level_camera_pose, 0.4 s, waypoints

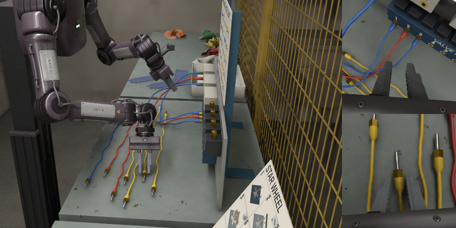R -83 755 1165, 1 84 -54, -100 0 -2, 20. L 15 557 1489, 49 84 24, 44 0 -90, 20. Base. Camera 771, 1 42 91, 100 -2 0
R479689541501584446400500498020 L504639622549584524544500410020 B500500500

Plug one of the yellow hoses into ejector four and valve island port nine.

R479689541501584446400499498000
